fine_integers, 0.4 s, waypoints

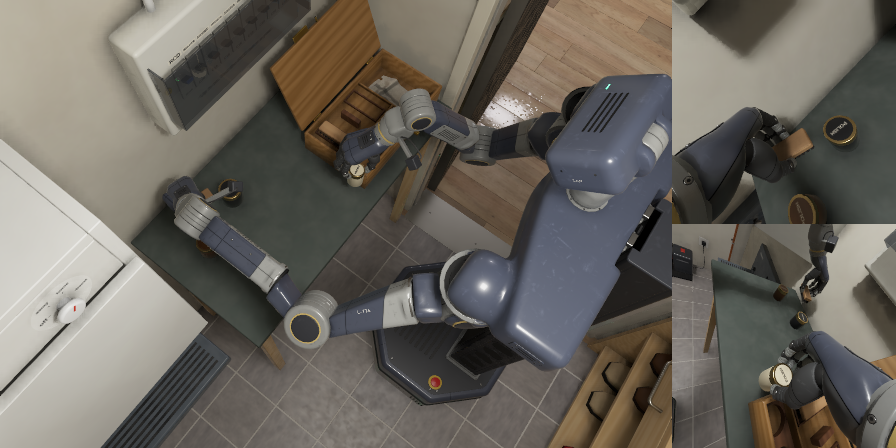R 440 32 996, 2 2 -100, 64 77 3, 32, tips 15 22 124, 22 68 126, 4 70 125, -12 63 121, -28 65 109. L 699 326 965, 6 -7 -100, -96 28 -7, 29, tips 15 -26 124, 21 -70 125, 4 -70 125, -13 -70 121, -27 -67 110. Base. Camera 156 540 2120, 20 -31 -93, -79 -61 3
44033,3172,99554,10712,29405,389,3240,1501,2156,12437,2174,6836,12566,387,6957,12526,-1228,6258,12140,-2784,6481,10935,69888,32601,96470,-18711,25104,-1369,2876,1461,-2627,12411,2093,-7001,12495,378,-7006,12498,-1299,-6980,12141,-2727,-6742,10952,0,0,0

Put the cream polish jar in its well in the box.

42754,-8504,100944,12511,28603,674,1788,1700,3952,12030,2043,5796,12350,428,6502,12435,-1232,6323,12143,-2781,6537,10933,64941,21154,99098,-12763,28794,-1747,1401,1525,-4631,11809,2055,-5865,12229,402,-6436,12325,-1240,-6628,12081,-2731,-6725,10950,9,-1,1
